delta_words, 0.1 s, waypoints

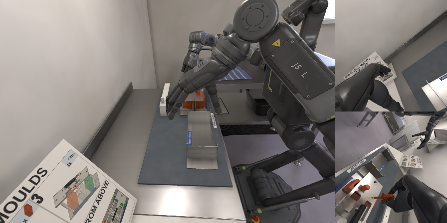R 85 343 841, -35 94 1, -8 -2 -100, 1, tips 15 36 125, 16 59 126, 7 45 64, -10 41 58, -22 41 53. L 53 232 364, 0 100 0, 100 0 -8, 96, tips 15 12 123, 21 -106 124, 4 -106 125, -13 -107 122, -28 -104 102. Base. Camera 534, -4 54 84, 100 8 0

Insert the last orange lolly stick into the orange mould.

R left 2 down 9 near 2 tipright 1 close 1t501508498i501493497m500500500r500498501l500500500 L near 1 tipaway 0 B499501500
